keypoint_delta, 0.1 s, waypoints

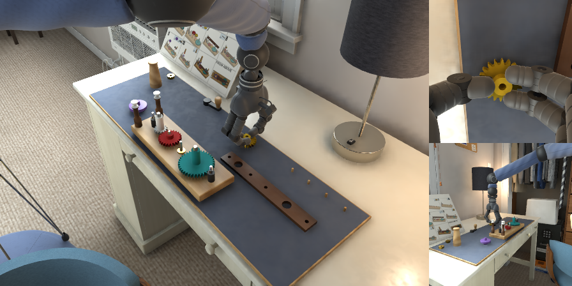R 87 677 787, 0 100 0, -80 0 -60, 9, tips 0 -18 158, 15 14 160, -15 14 160. Base. Camera 701, -1 66 75, 100 1 0

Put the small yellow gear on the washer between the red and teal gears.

R500499499492500495507500506t500503499i500497499m500497499 B500500500
